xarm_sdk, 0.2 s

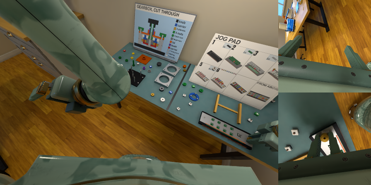R 264 -518 802, 1 1 -100, -70 72 0, 21. L 291 242 1047, 3 85 -53, 20 -52 -83, 110. Base. Camera 159 3 1309, 56 3 -83, 5 -100 0
right.set_servo_cartesian([263.7, -517.8, 802.1, -179.8, 0.7, -135.9])
right.set_gripper_position(161)
left.set_servo_cartesian([290.7, 241.8, 1046.9, -122.4, -10.7, 4.8])
left.set_gripper_position(850)
base.move(0.0, 0.0, 0.0)

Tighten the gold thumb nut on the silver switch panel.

right.set_servo_cartesian([263.0, -518.0, 801.7, -179.9, 0.6, -136.0])
right.set_gripper_position(238)
left.set_servo_cartesian([290.6, 242.0, 1046.8, -122.4, -10.7, 4.8])
